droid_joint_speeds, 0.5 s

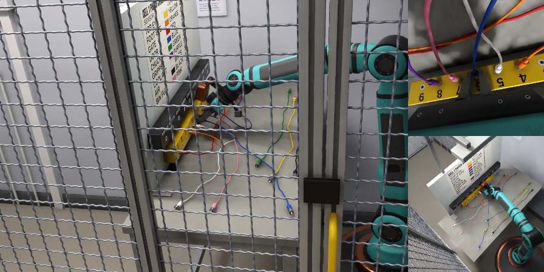R joints -2 1 109 30 28 -41, 804 81 69, 68 26 -69, -36 93 0, 14. Camera -253 1452 901, 54 -70 -47, -82 -57 -9

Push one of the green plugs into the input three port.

[0.04, -0.10, 0.02, 0.11, 0.16, -0.19, 0.76]
